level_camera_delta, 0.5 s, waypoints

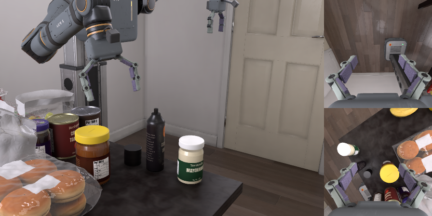R -110 224 811, 24 94 -23, -89 12 -45, 106. L 250 134 1619, 0 100 0, -56 0 -83, 106. Camera 472, 1 30 95, 100 -2 0

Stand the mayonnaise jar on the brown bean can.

R662588539495522508500 L501500501500500500500
